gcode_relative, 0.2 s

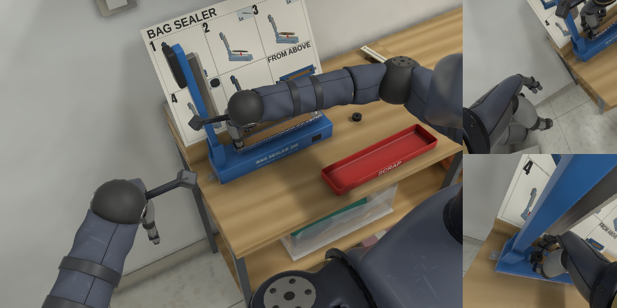R 579 97 90, 0 1 -100, 97 -23 0, 22, tips 15 28 124, 24 65 125, 6 65 125, -10 40 66, -22 39 59. L 395 358 184, 0 0 -100, -100 0 0, 70, tips 15 -4 125, 24 -89 126, 6 -89 125, -10 -40 66, -22 -39 60. Base. Camera -74 310 810, 64 -19 -74, -41 -90 -12

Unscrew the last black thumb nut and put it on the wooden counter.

T1 G91 G1 X0.5 Y0.4 Z0.4 A0.1 B0.4 C2.3 S18.4
T1 M100 (thumb) -0.8 1.1 -0.8
T1 M100 (index) 0.1 1.0 0.2
T2 G91 G1 X0.0 Y0.0 Z0.0 A0.0 B0.0 C0.0 S70.5
